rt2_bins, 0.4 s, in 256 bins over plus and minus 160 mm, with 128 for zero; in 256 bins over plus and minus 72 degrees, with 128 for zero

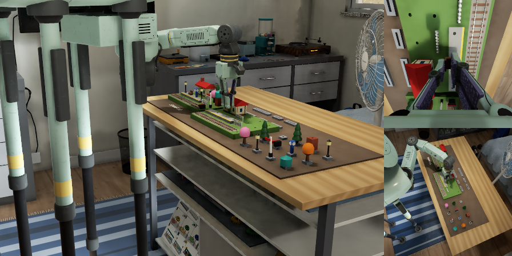R 572 -86 86, 0 -1 -100, -95 30 -1, 11. Base. Camera -673 -1133 478, 68 67 -29, 70 -71 0

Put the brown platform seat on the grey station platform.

0 129 163 117 128 128 129 255 128 128 128
